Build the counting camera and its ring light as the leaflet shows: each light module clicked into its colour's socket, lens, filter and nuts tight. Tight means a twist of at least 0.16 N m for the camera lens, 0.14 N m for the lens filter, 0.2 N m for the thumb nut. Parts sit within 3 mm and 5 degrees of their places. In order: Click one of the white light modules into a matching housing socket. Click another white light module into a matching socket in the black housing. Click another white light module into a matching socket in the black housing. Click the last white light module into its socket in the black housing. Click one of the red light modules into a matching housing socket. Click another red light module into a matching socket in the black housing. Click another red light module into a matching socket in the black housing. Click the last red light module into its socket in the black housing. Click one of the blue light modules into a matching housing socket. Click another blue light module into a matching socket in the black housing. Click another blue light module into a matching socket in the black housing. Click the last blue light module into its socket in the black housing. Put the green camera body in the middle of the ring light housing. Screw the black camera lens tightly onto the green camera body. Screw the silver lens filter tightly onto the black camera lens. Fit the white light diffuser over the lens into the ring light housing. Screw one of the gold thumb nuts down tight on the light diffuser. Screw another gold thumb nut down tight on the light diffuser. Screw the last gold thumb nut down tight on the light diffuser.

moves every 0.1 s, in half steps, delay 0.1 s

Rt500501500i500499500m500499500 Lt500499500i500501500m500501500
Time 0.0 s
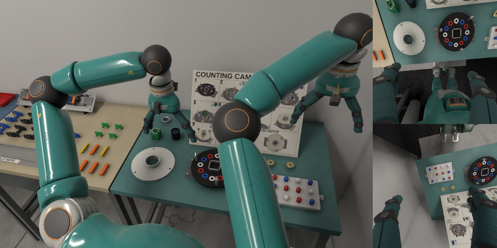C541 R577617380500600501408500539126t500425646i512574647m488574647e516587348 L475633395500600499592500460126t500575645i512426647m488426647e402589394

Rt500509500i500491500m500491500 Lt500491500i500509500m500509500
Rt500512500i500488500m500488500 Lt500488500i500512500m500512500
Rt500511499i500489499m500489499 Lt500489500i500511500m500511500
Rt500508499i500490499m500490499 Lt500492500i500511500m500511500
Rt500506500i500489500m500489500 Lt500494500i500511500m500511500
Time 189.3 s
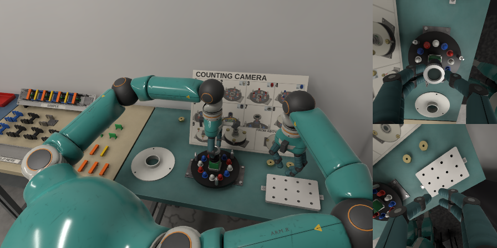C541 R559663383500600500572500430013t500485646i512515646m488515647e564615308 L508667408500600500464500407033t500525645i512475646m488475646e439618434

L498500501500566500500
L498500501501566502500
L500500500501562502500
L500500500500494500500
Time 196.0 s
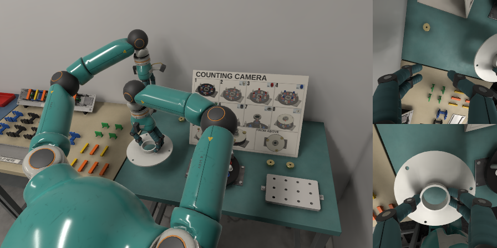C541 R451664422500600500595500468050t500465645i512532646m488533646e512609378 L448653477500600500495500400049t500534645i512468646m488467646e383616450

R597442475499454498500
R617472469497454499500
R622490469498454501500
R625500469500456500500
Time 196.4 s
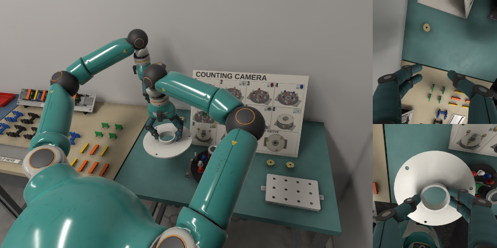C541 R474656416500600500600500502050t500465645i512532646m488533646e531609368 L448653477500600500495500400049t500534645i512468646m488467646e383616450

R624500468499456498500
R617502469499458498500
R607502471499462498500
R582504480499476498500e542506450
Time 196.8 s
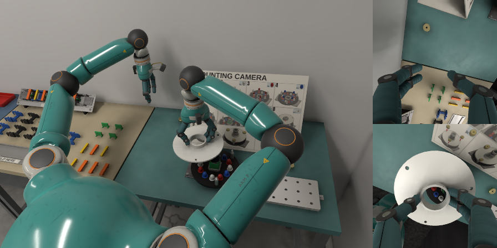C541 R499656410500600500595500532050t500465645i512532646m488533646e547614354 L448653477500600500495500400049t500534645i512468646m488467646e383616450

R553504486500490500500
R526502493500496500500
R508502497
R500500500499500498500
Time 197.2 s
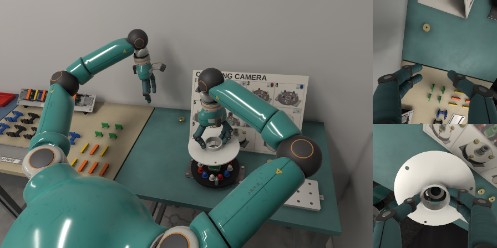C541 R507657408500600500593500537050t500465645i512532646m488533646e551614349 L448653477500600500495500400049t500534645i512468646m488467646e383616450

R498500501
hold
R501506502
R501516502
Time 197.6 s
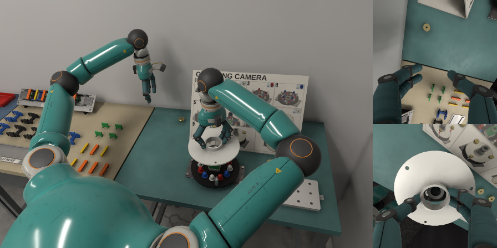C541 R507657409500600500593500537050t500465645i512532646m488533646e551614349 L448653477500600500495500400049t500534645i512468646m488467646e383616450

R501528502
R501536502
R500544500500502500500
R500550500
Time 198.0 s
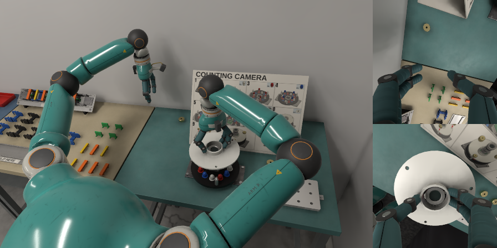C541 R507665409500600500593500537050t500465645i512532646m488533646e552618349 L448653477500600500495500400049t500534645i512468646m488467646e383616450

R500544500
R502532499
R500516500
hold
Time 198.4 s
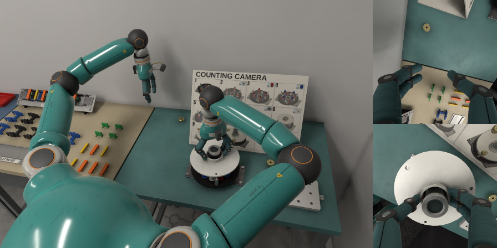C541 R507672409500600500593500536050t500465645i512532646m488533646e552622349 L448653477500600500495500400049t500534645i512468646m488467646e383616450

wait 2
R502500499
R502502499
R502506499
R502506499
